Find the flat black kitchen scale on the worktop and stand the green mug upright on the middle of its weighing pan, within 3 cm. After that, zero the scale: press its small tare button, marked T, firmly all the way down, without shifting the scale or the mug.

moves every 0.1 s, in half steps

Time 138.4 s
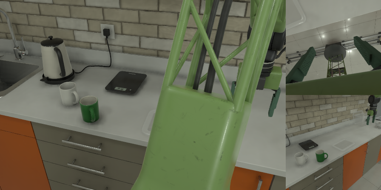C532 R579620421501600500595499468104e538473353

hold
B500502500
B500509500
B500518500
B500527500
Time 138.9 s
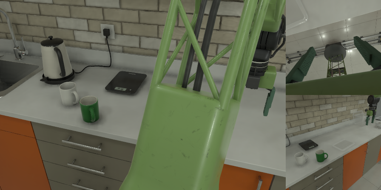C532 R574620422500600500595500468104e535473354

B500535500
B500542500
B500548500
B500554500
B500559500
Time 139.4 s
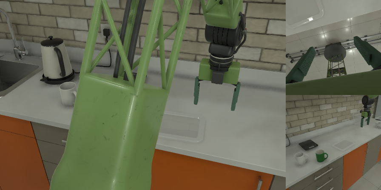C532 R550620430500600500595500468104e512473362

B500562501
B500564501
B500566500
B500566500
B500564500
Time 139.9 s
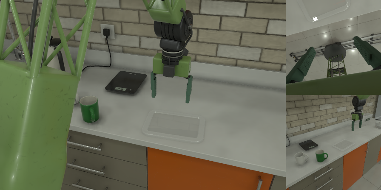C532 R516620442501600500595499468104e479473373

B501561500
B501558500
B500554500
B500548500
B500541500
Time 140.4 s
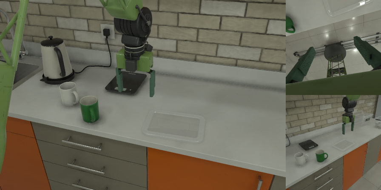C532 R489620451501600500595499468104e450473383

B500533500
B500525500
B500517500
B500508500
hold
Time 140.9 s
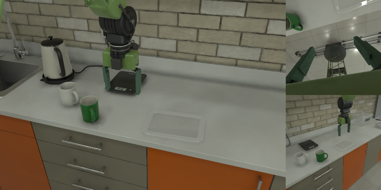C532 R479620454501600500595499468104e438473387

hold
R495502504500498500500 B500500500
R489506510500496500500
R481512519500492500500
R473516528500488500500
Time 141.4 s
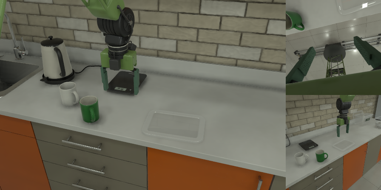C532 R476622457501600500596499473104e438474389

R463520535500484500500
R456524540500480500500
R452528545500478500500
R449528549500476500500
R446530552500474500500
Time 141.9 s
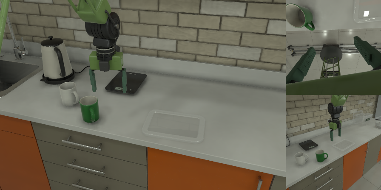C532 R464628469501600499600499493104e434478399

R444532554501474502500
R444534554501474502500
R444534552502474499500
R444532552502474499500
R446530552500476500500
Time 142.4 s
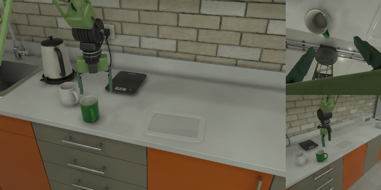C532 R448637484501600500599499517104e427485413

R452526547501478502500
R457524542501480502500
R463520535500482500500
R468518532500486500500
R477514520502490499500
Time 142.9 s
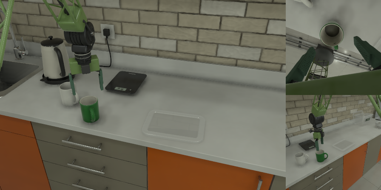C532 R438643494501600500594500533104e422491423

R487508513502494499500
R494502506
hold
hold
R500504500
R500512500
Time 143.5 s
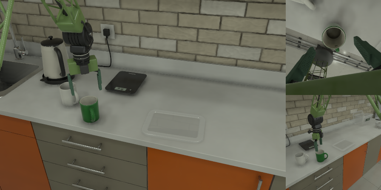C532 R437644495501600500594499535104e421492424

R501524502
R500532500
R502540499
R502544499
R503548501
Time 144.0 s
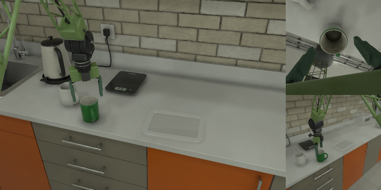C532 R437653495501600500594499535104e422496430

R501550502
R501550502
R500546500
R500542500
R502534499
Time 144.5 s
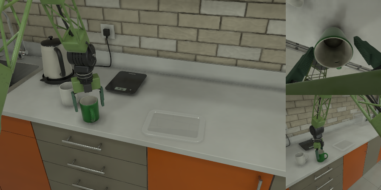C532 R437666495501600500594499535104e424504438

R502526499
R500516500
R500508500
R500502500
hold
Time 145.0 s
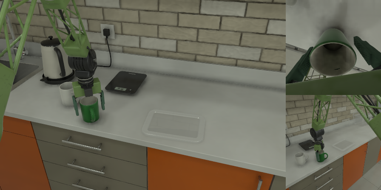C532 R437670495501600500594499535104e425507441

hold
R500500500500500500460
R500500500500500500460
R500500500500500500460
R500500500500500500460
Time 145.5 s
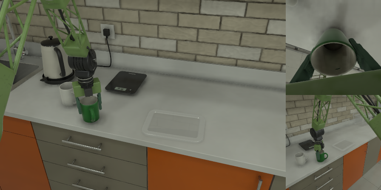C532 R437670495501600500594499535078e425507441

R500500500500500500460
R500500500500500500490
R500500500501500502490
R500500500501500502490
hold
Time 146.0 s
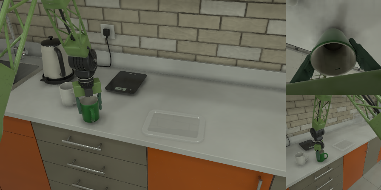C532 R437670495500600501594500535078e425507440

hold
hold
hold
R500496500
R500492500498502501500
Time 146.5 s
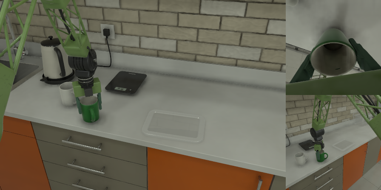C532 R437670495500600500594500535078e425506440

R503484501500504500500
R501478504500506500500
R503470509500508500500
R507466515500510500500
R511464520500512500500
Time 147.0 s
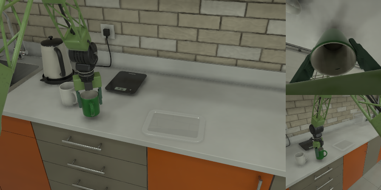C532 R439663498500600500596500527078e425503437

R513464527500514500500
R516466535500516500500
R518468541500516500500
R522470547500518500500
R524474553499518498500
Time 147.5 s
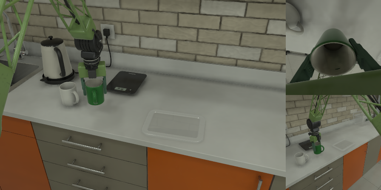C532 R444654508500600500599500512078e426503436

R525478557500520500500
R526482561502520499500
R532484563502520499500
R532484563500522500500
R532488565500522500500
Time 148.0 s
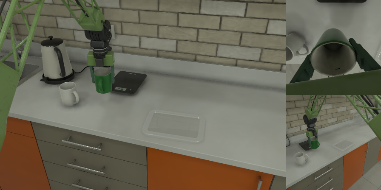C532 R451650525500600500600500492078e429509442

R531492568500522500500
R531494568500522500500
R533496567502522499500
R533498567502522499500
R532500565502522499500
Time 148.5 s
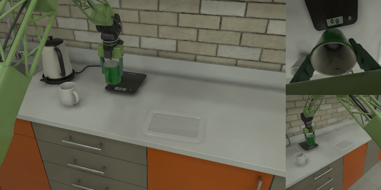C532 R460649543500600500596500471078e434520451

R530504566500522500500
R532506563500520500500
R530510560502520499500
R526512554502520499500
R523512551500518500500
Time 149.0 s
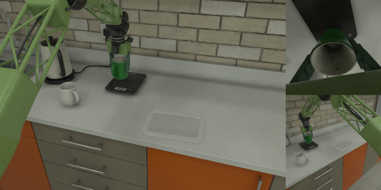C532 R468651560500600500589500453078e438535460

R523516549500516500500
R521518546502516499500
R519520538502514499500
R514522531500512500500
R513522525500512500500
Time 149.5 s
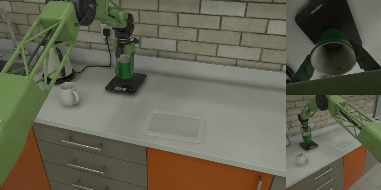C532 R473657570500600499581500442078e442549468

R508520518500510500500
R506518511500506500500
R501514504500504500500
R499508503
R498500501502502499500
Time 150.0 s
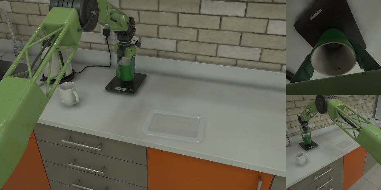C532 R473661573500600500578500438078e443555470

hold
R500496500500500500500
R500498500
hold
hold
R500498500
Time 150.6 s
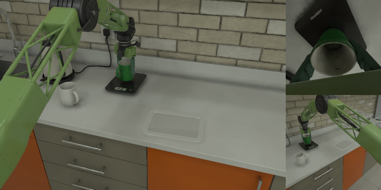C532 R473661573500600500578500438078e443555470

R500500500
R500502500
R500504500
R499504498
R499504498
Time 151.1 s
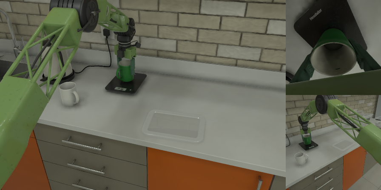C532 R473663573500600500578500438078e443555470

R500504500
R500506500
R500506500
R500506500
R500508500
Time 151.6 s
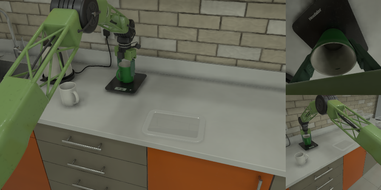C532 R473664573500600500578500438078e443556471

R500506500
R500504500
R500506500
R500498500
hold
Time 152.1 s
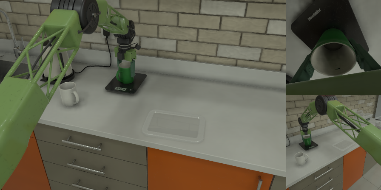C532 R473665573501600500578499438078e443557471

hold
hold
hold
hold
R500500500500500500526
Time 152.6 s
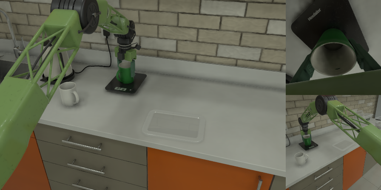C532 R474665573500600500578500438078e443557471

hold
hold
hold
hold
hold
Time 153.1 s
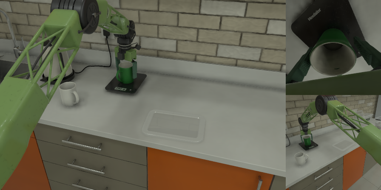C532 R474665573500600500578500438104e443557471

hold
R499496498
R497488499
R500476500
R500468500
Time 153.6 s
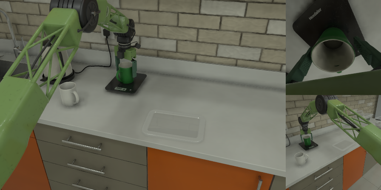C532 R473663572500600500578500438104e443556471

R500460500
R500454500
R500452500
R500454500
R500458500
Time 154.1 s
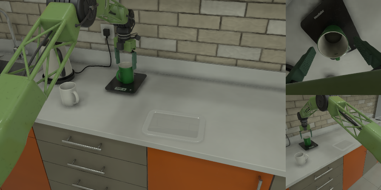C532 R473651572500600500578500438104e442550468

R500462500
R500470500
R501482502
R501492502
hold
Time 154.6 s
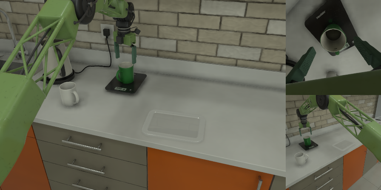C532 R473644573500600500578500438104e442548467

hold
hold
R501500496500500500485
R501500491502500499467
R503498484
R504496480504500501462
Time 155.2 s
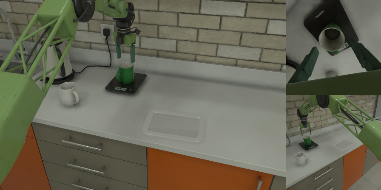C532 R474644571501600501578500438077e442545465

R506496473505500503500
R506496466506500500471
R507502464506500500500
R508504460509500501471
R511510458509500501500
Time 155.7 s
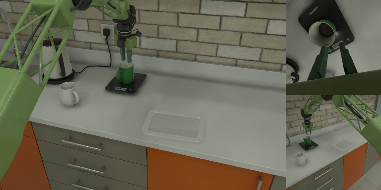C532 R475644562500600507578505438025e443533458

R511514456509500501475
R508522461509500501500
R507528464509500501500
R507538470509500501500
R506542475509500501500
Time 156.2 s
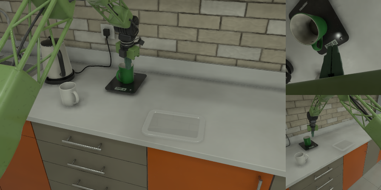C532 R478651552499599516578511439000e446526451

R504540482509500501500
R501540489508500499500
R500540494506500500500
R499536496507500502500
R501530497
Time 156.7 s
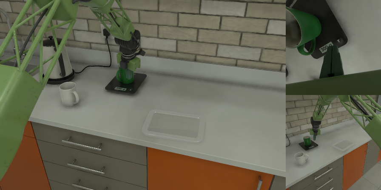C532 R478662548498597523578516440000e448527451

R500524500504500501500
R501518502
R500512500
hold
R500502500
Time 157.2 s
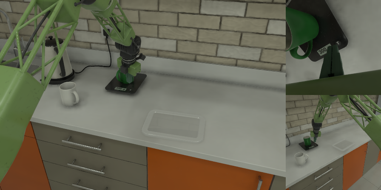C532 R478666548497597525578518440000e449529453

R500500500502500499500
hold
R500500500
hold
R500504500
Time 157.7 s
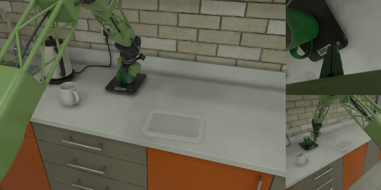C532 R479667548498597526578518440000e449529452

R500506500
R501508502
R501510502
R499512503
R498512501
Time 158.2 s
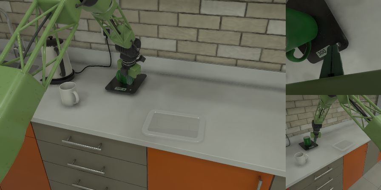C532 R478669549498597526578518440000e449531453

R500510500
R500510500
R501512502
R499512503
R499510503
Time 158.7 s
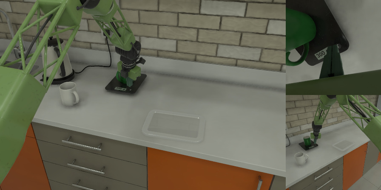C532 R478672549498597526578518440000e450532455

R500510500
R500512500
R501512502
R499512503
R500508500
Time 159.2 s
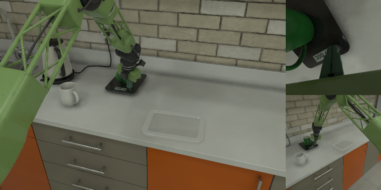C532 R478675549498597526578518440000e450534456

R500506500
hold
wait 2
R500500500
R500504500
R500508500
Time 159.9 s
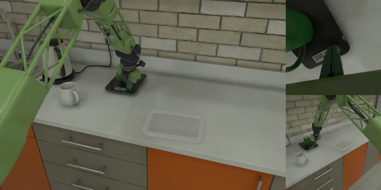C532 R478676549498597526578518440000e450535456

R500508500
R500508500
R500508500
R500510500
R500510500
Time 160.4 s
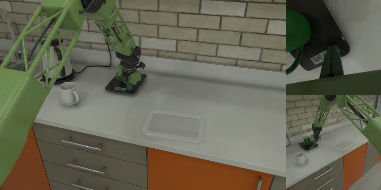C532 R478678549498597526578518440000e451536457

R500508500
R500510500
hold
hold
R500508500
hold
hold
R500510500
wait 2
R500506500
R500500500
R499488498
R499476498
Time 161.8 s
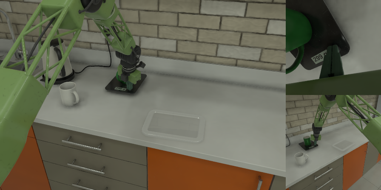C532 R478677549498597526578518440000e450536457

R501464496
R500458494
R501452489
R503450489
R504448486
